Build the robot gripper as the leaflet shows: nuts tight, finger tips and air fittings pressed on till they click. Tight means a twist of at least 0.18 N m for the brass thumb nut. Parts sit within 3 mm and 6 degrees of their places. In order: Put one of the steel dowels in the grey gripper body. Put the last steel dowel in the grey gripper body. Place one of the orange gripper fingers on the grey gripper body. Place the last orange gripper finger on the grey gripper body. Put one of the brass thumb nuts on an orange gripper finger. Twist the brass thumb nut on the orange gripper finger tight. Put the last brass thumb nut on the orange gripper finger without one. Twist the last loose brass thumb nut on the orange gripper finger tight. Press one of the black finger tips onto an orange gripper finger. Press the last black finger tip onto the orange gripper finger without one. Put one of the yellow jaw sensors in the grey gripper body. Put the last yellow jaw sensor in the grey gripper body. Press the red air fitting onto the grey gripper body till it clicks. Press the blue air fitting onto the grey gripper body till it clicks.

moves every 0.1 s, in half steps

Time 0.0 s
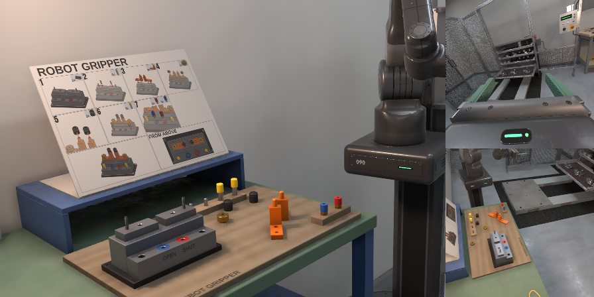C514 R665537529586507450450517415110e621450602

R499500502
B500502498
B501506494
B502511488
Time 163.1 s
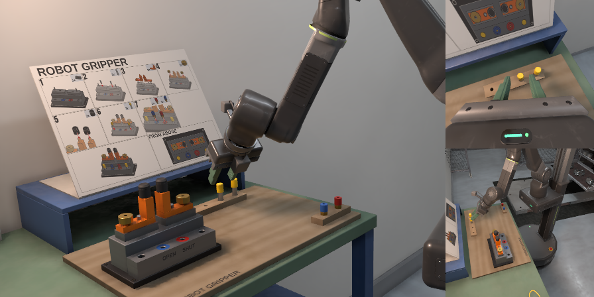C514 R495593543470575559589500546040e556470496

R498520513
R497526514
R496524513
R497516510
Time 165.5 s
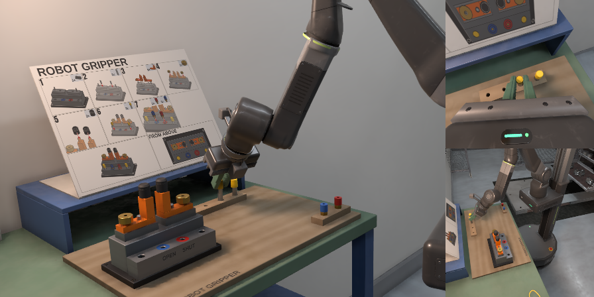C514 R494596547470575559589500546014e553474499

R503460495
R502450487
R499438466500498500500
R497430443502496501500
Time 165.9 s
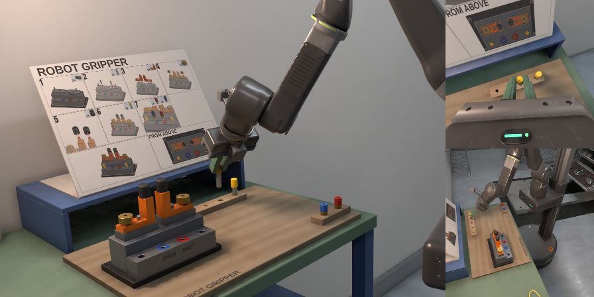C514 R493584542469575558588500547014e559467493

R496436427502496501500
R495446415500496500500
R493456410500494500500
R490464406500494500500
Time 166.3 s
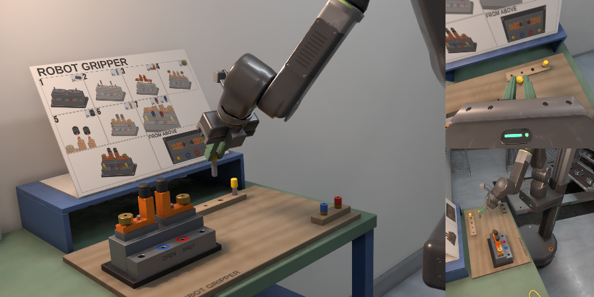C514 R491573523466575557586500551014e567460479

R487472404500494500500
R483476403500492500500
R478482403498492499500
R472486402498492499500
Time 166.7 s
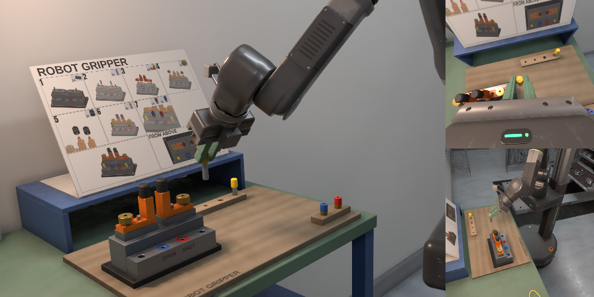C514 R487569501463575555583500555014e570458468

R464492405500492500500
R460496409500492500500
R454504413500490500500
R445510416500490500500
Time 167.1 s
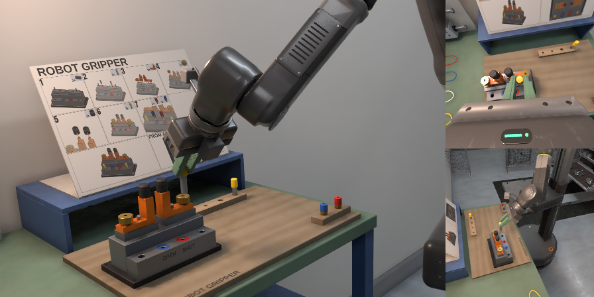C514 R477569480460575553579499561014e566461458

R440520422500490500500
R438528430499490502500
R441542438499492502500
R449554449499494502500
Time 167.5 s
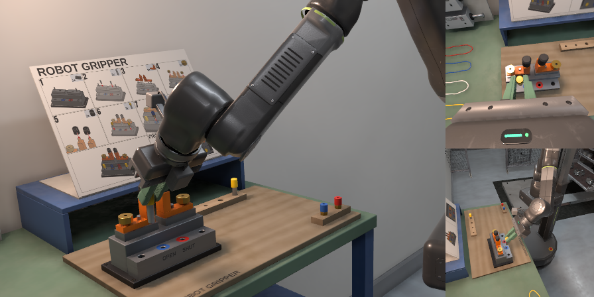C514 R463577465457575551576499566014e555470450

R466554465499494502500
R483546485
R497526496
R502510501
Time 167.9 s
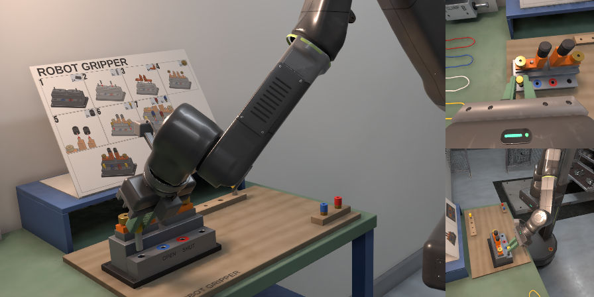C514 R459585461455575549574500567014e548477446

R502502501
R502502501
hold
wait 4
R504496502
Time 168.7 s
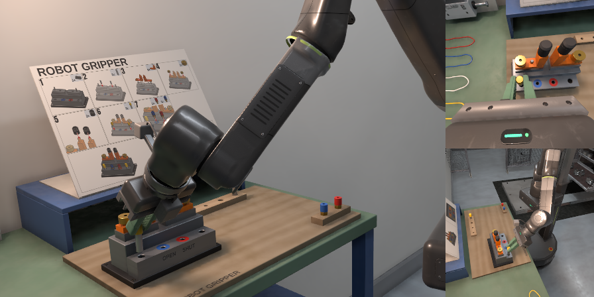C514 R459586461455575549574500567014e548478446

hold
hold
hold
R504502502
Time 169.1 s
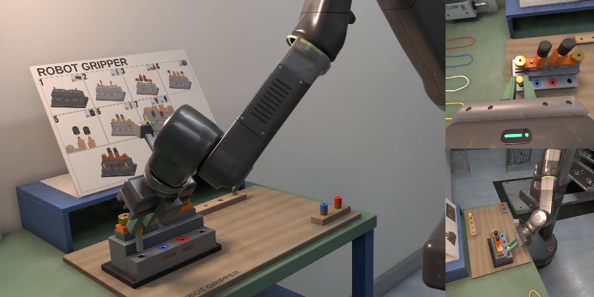C514 R459586462455575549574500567014e548477446

R504506502
R504508500
R503506499
R502506501
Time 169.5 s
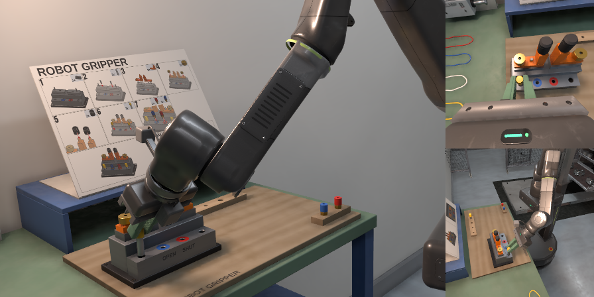C514 R459588462455575549574500567014e547478446

R502508501
R502512501
R502516501
R504518502
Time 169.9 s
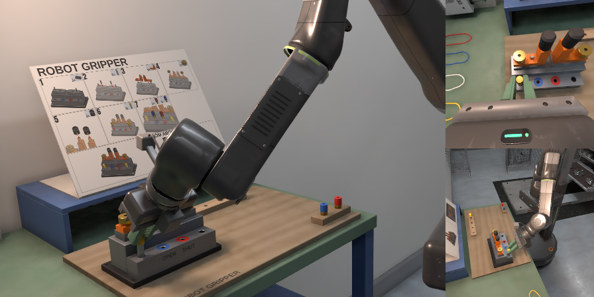C514 R459591462455575549574500567014e545480446

R502518501
R502516501
R502510501
R502504501
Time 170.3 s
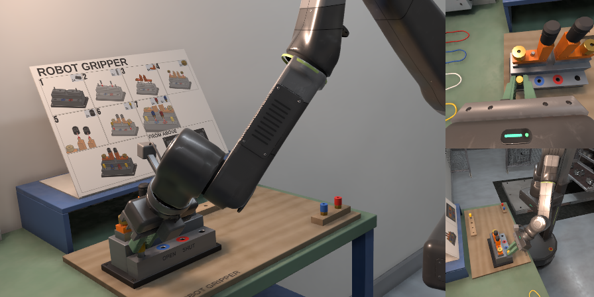C514 R459594462455574549574500567014e544482445

hold
hold
R502502501498500499514
R502502501498500499509
hold
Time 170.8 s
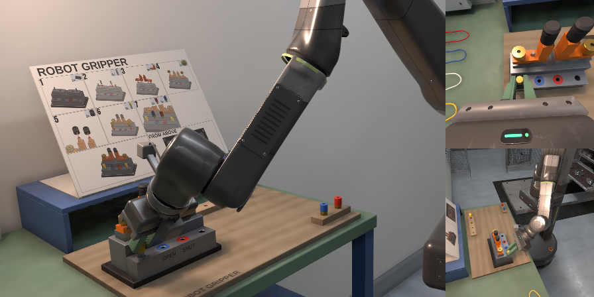C514 R459594462455575549574500567016e544482445

hold
hold
R504498502
hold
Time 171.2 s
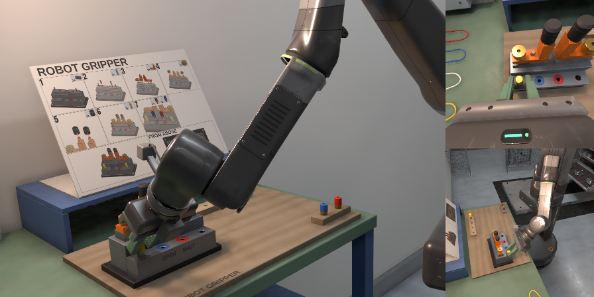C514 R459595462456575549574500567023e543482446

hold
hold
R505492498
R507486495
R512476490
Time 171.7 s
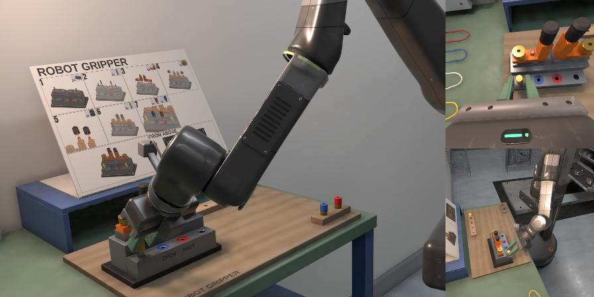C514 R460593461456575549574500567023e544481445

R514468489500500500517
R522456495
R531450504500502500500
R544444528500504500500
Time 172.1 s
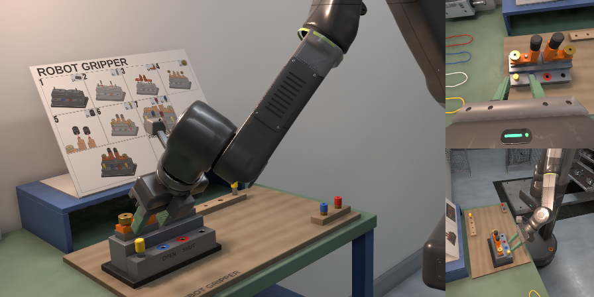C514 R465583461456575549575500566040e551475446

R556446554500508500500
R560452574500508500500
R558462582500508500500
R555472587500508500500
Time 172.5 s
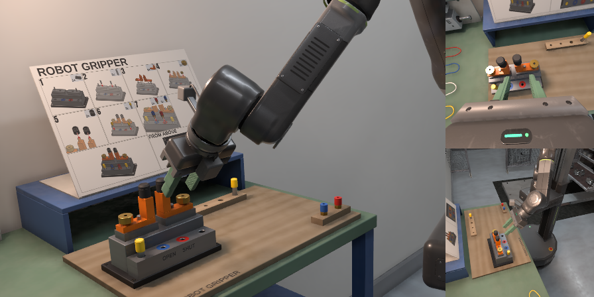C514 R478574477459575552578501562040e562464455

R552480590501510498500
R551484592499510497500
R550488593498508499500
R549494595500508500500
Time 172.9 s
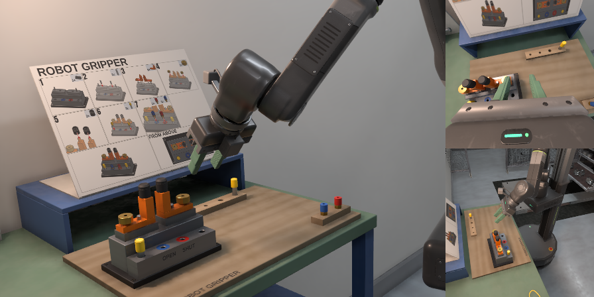C514 R489571498463576553582500557040e570459465

R547498596500508500500
R543504594500508500500
R542510596500508500500
R538514596500508500500
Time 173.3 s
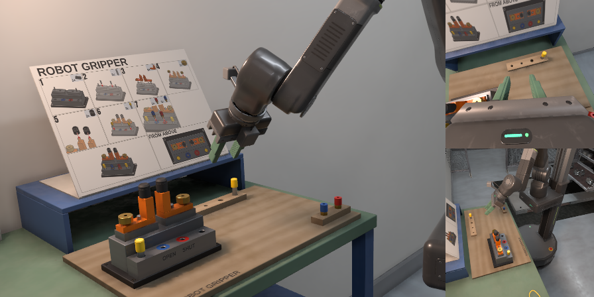C514 R498573519466576555586500552040e573457475

R536520595500508500500
R532530594500508500500
R526540593500506500500
R516550586500504500500
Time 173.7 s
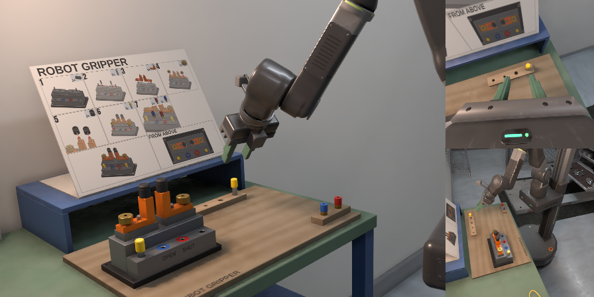C514 R504581540469576557588500547040e570460488

R510556576500504500500
R502554555
R497544534
R498526517
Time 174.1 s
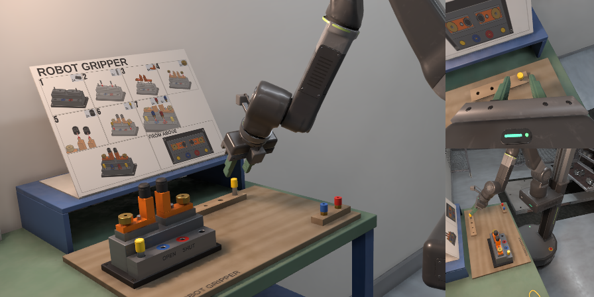C514 R504592551470577557589500546040e563467501

R499510506
hold
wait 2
R502500501
hold
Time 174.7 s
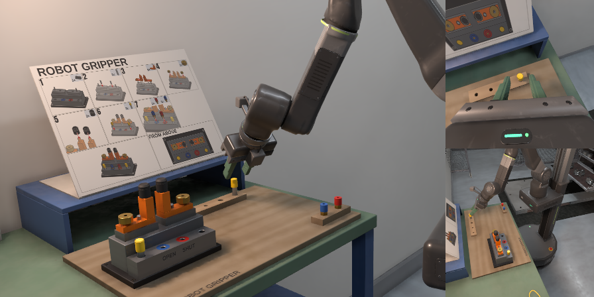C514 R504593552470576557589500546040e562468502

hold
R501498498
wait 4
R501500498
hold
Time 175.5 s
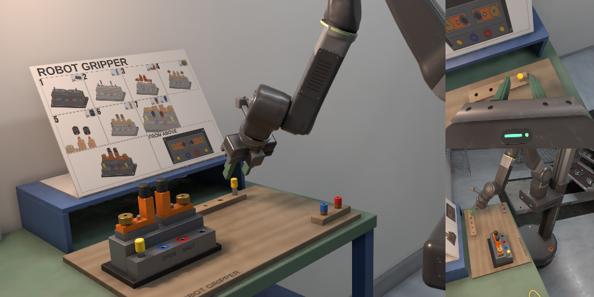C514 R503593551470576557589500546040e562469502

hold
hold
R500508504
R497520510
R496526513
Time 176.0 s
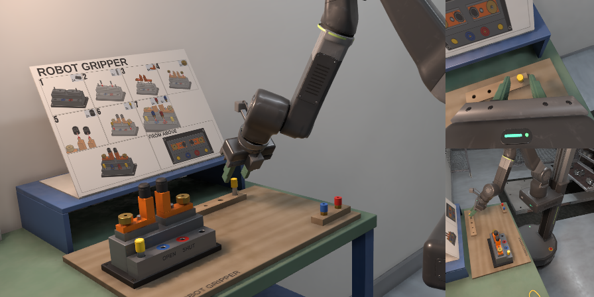C514 R503596553470576557589500546040e560470504

R497524512
R498516508
R500508504
hold
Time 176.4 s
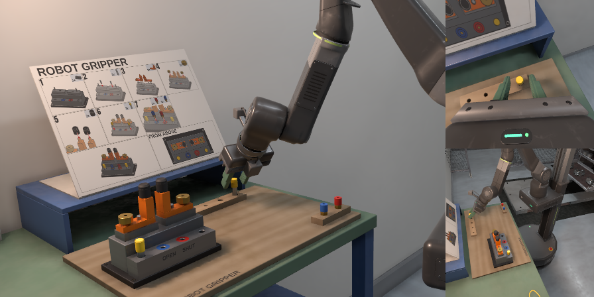C514 R502599555470576557589500546040e558473507

R501500498
R501500498500502500460
hold
hold
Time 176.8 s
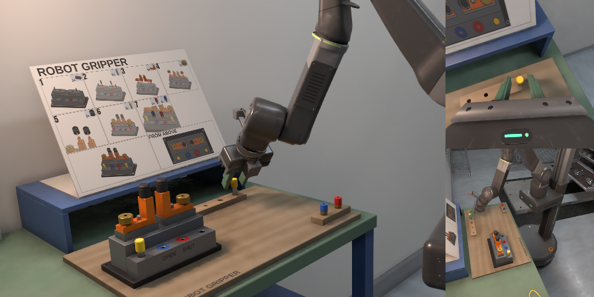C514 R502600555471577557589500545025e557474507

hold
hold
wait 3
R503492499
R503486499
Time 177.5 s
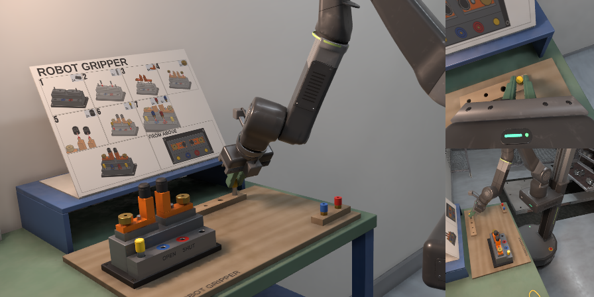C514 R502599555471577557589500545014e558473507

R503480499
R502474496
R503466484500498500500
R503460466
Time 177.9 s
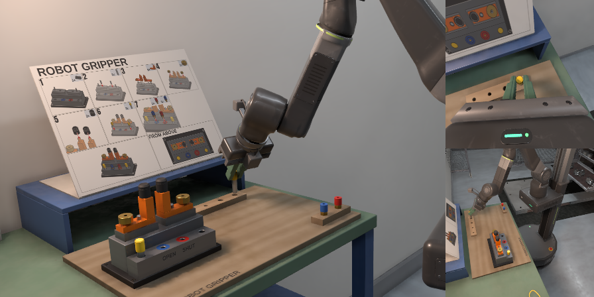C514 R502594553470577557589500546014e561470503

R506458438500496500500
R508460415500494500500
R507462403502492501500
R505468398500492500500
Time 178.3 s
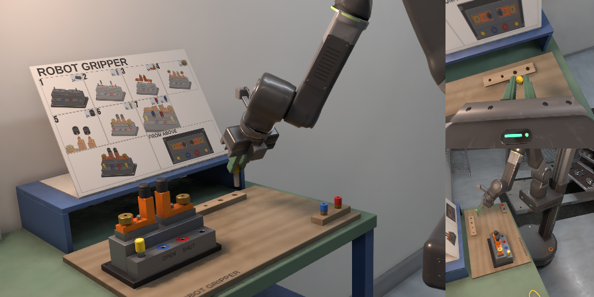C514 R503585536467576556587500550014e567462491

R501474398500492500500
R495476397500490500500
R488480396500490500500
R481482397498490499500
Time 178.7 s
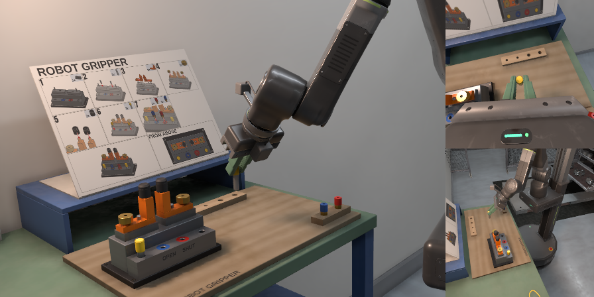C514 R502580513464576554583500556014e571458476

R466486401498488499500
R454492407500486500500
R444506415500488500500
R440518426500488500500
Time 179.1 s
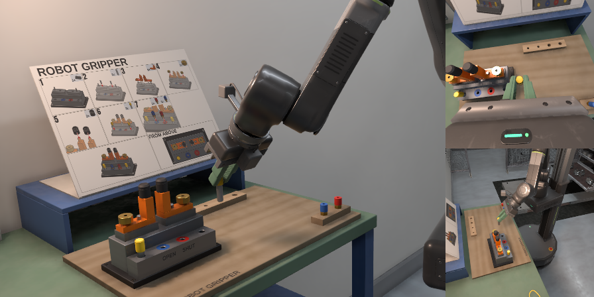C514 R492578492459576550578500563014e568460465

R454532449500490500500
R472538471
R487526489
R498512499499498502500
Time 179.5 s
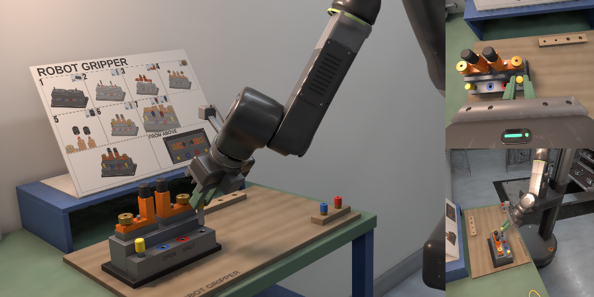C514 R484586484457576549575499566014e559465461

R502502501
R503500499
hold
hold
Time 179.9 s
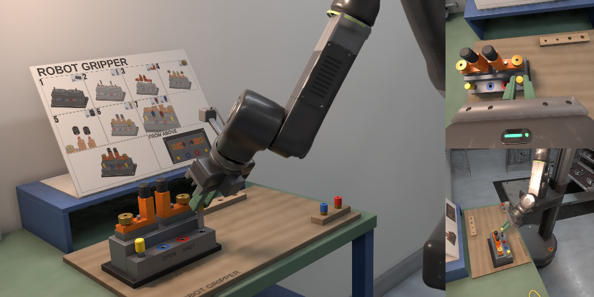C514 R484586484457576548574500567014e559465461

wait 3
R503498504
hold
hold
R504498502
hold
hold
R502502501
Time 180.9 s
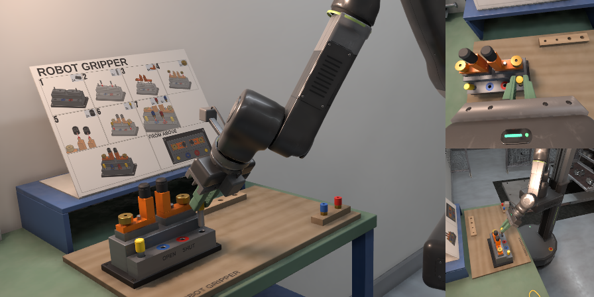C514 R485586485457576548574500567014e559465462

R503506499
R503508499
R504508502
R504508502
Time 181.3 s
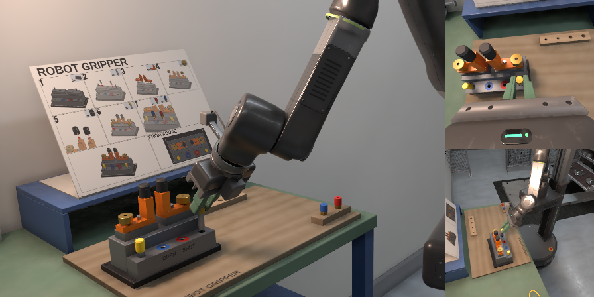C514 R485588484457576548574500567014e558466462

R502508501
R502512501
R502516501
R504520502
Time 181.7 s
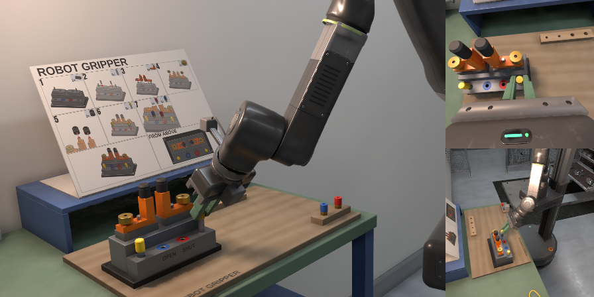C514 R484591484457576548574500567014e555468462

R504520502
R504516502
R504510502
hold
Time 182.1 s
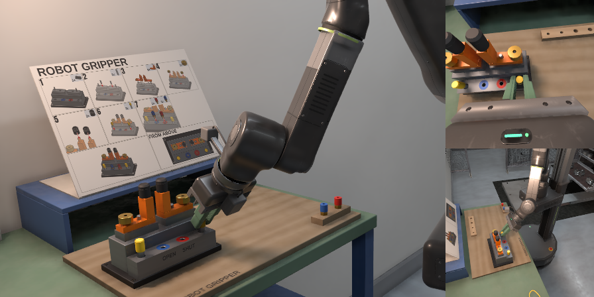C514 R485595484456576548574500567014e552470462

hold
R502502501499500497514
R502502501501500498509
R504502500500500500500
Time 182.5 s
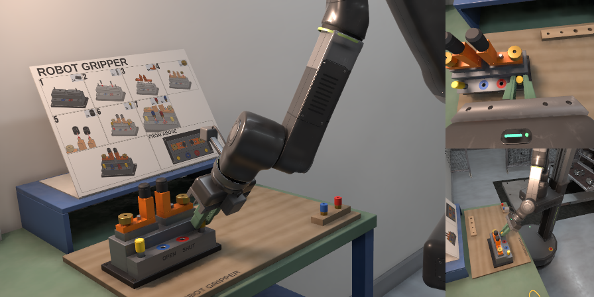C514 R484595484457576548574500567014e552470462

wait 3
R502498501
hold
R502498501
hold
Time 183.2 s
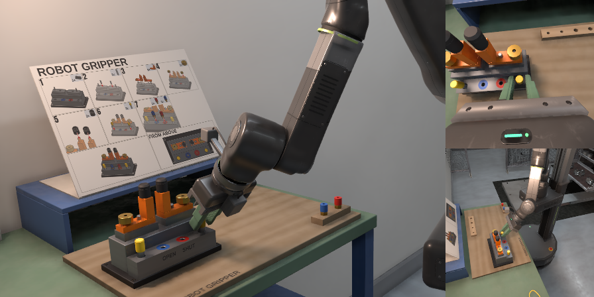C514 R485595484457576548574500567023e552470462

hold
R505492498
R506486496
R510476494
R515468492500500500517
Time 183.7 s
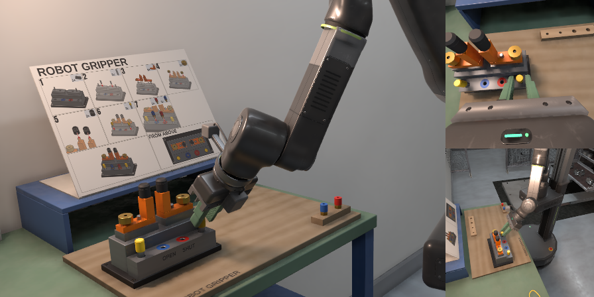C514 R485592483457576548574500567023e555468461

R529462494500506500500
R547460500500512500500
R572466517498522499500
R591476533498532499500
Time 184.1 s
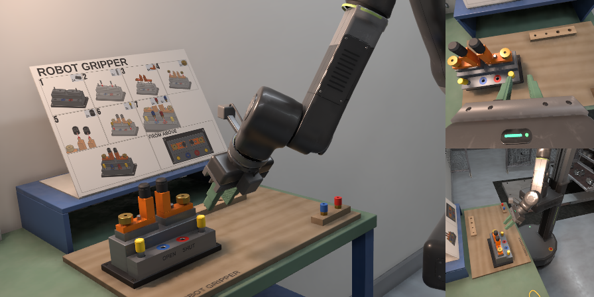C514 R496584484462577551580500560040e565462460

R597486543499536497500
R598494546499538497500
R596500549500538500500
R595504551500538500500
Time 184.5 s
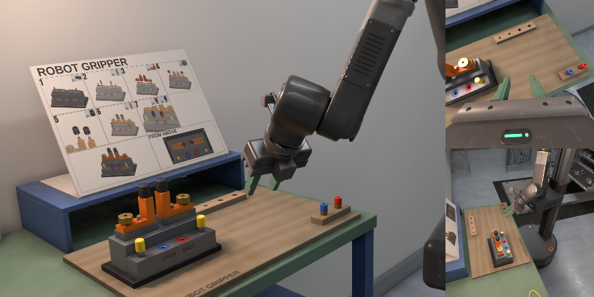C514 R517583494477578559593500535040e573457462

R594508553498538499500
R594512553498536499500
R595516555498536499500
R593522556498536499500
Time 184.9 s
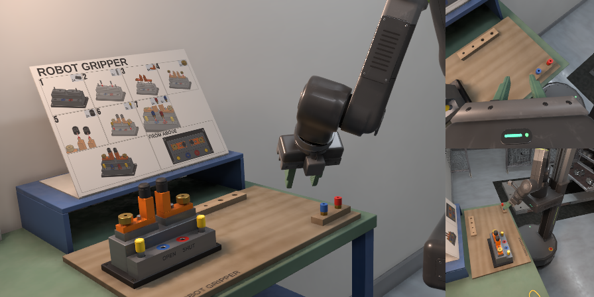C514 R537585505494579562600501508040e575456466

R588530556498536499500
R580536555499532497500
R560536545501522498500
R537534534500514500500
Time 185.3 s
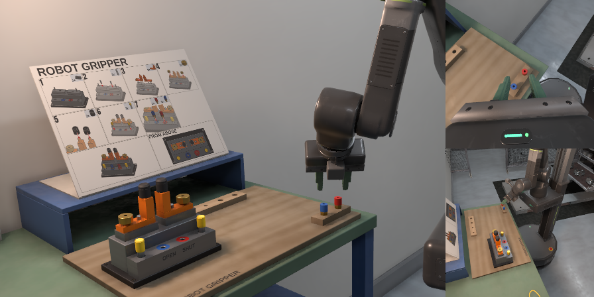C514 R554593517509579561599500485040e569459475

R520524519
R507510508500502500500
R502504501
hold
